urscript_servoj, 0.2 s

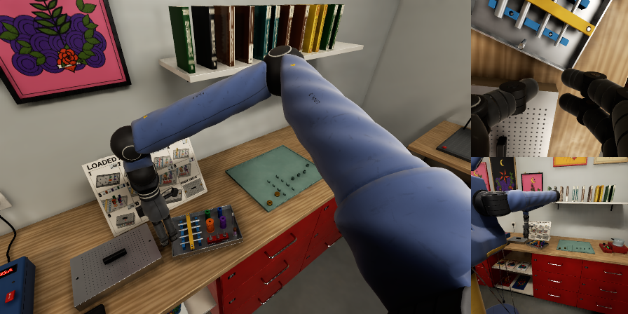R joints 100 20 -111 110 -72 8 -16, 639 -5 107, -9 -3 -100, -96 -26 10, 23, tips 0 -24 177, 15 22 178, -15 22 178. Torso joints 782. Base. Camera 138 -41 753, 73 -34 -59, -42 -91 0
servoj([1.7461, 0.3451, -1.9364, 1.9280, -1.2609, 0.1376, -0.2738])
rq_move(216)
set_thumb([0.000, -0.024, 0.177])
set_index([0.015, 0.022, 0.178])
set_middle([-0.015, 0.022, 0.178])
set_torso([0.782])
set_base([0.000, 0.000, 0.0000])

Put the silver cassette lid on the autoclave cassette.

servoj([1.7491, 0.2352, -1.9349, 1.8500, -1.2340, 0.1433, -0.1982])
set_thumb([0.000, -0.023, 0.177])
set_middle([-0.015, 0.022, 0.179])
set_base([0.000, 0.000, -0.0002])
